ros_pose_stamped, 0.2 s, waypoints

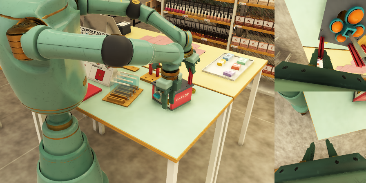R 507 -131 223, 0 0 -100, 61 80 0, 37. L 643 230 189, 31 29 -90, -69 73 0, 16. Base. Camera 436 -1048 831, -5 85 -52, 100 5 0
right_pose: {position: {x: 0.5067, y: -0.1307, z: 0.2228}, orientation: {x: 0.319, y: 0.948, z: -0.001, w: 0.001}}
right_gripper: {position: 0.0366}
left_pose: {position: {x: 0.6433, y: 0.2304, z: 0.1885}, orientation: {x: -0.360, y: 0.907, z: 0.080, w: 0.204}}
left_gripper: {position: 0.0155}
base: {forward: 0.0000, left: 0.0000, turn_left: 0.000}

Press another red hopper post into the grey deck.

right_pose: {position: {x: 0.5072, y: -0.1306, z: 0.2223}, orientation: {x: 0.319, y: 0.948, z: -0.001, w: 0.001}}
left_pose: {position: {x: 0.6429, y: 0.2293, z: 0.1846}, orientation: {x: -0.364, y: 0.906, z: 0.080, w: 0.203}}
left_gripper: {position: 0.0335}
base: {forward: -0.0001, left: 0.0001, turn_left: -0.001}
